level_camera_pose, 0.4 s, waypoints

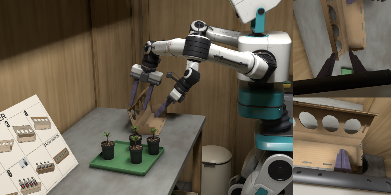R 35 662 1805, -63 76 16, 26 0 97, 0. L -50 549 1617, -28 96 8, 92 29 -25, 50. Base. Camera 681, -1 30 95, 100 3 0
R509665701437576516526500597000 L487637654472596508592529475050 B500500500

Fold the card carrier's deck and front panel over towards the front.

R509667701438577516526500597000 L499639651475596507593526475050
